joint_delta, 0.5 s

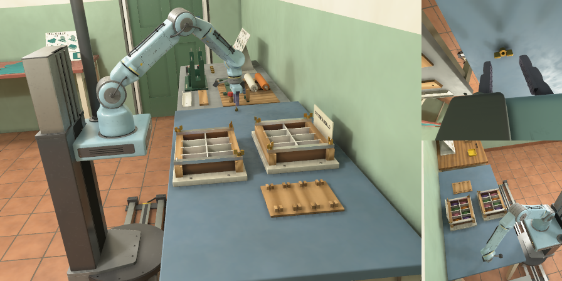R joints -14 48 13 88 -28 54 15, 594 215 46, -1 0 -100, 6 -100 0, 44. Torso joints 530. Base. Camera 404 -1569 603, 3 92 -39, 100 -6 -7

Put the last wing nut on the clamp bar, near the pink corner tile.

R497507497505502483509500 B500500500
